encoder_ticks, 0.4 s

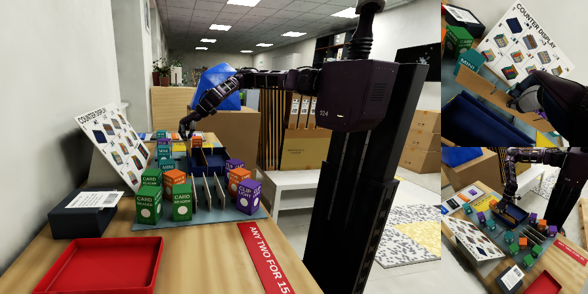R joints 101 72 -119 106 46 -49 71, 522 -356 146, 9 -2 -100, 96 -26 9, 0, tips 13 33 105, 21 43 106, 5 45 106, -9 36 47, -18 35 43. Torso joints 759. Base. Camera 781 471 386, -43 -85 -30, -90 44 4
3197,2871,696,3258,2571,1488,2853,0,13,33,105,21,43,106,5,45,106,-9,36,47,-18,35,43,759,0,0,2048

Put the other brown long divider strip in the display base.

3142,3035,695,3501,2416,1419,2939,0,15,46,100,19,37,104,4,40,103,-9,36,47,-18,35,43,759,0,0,2048
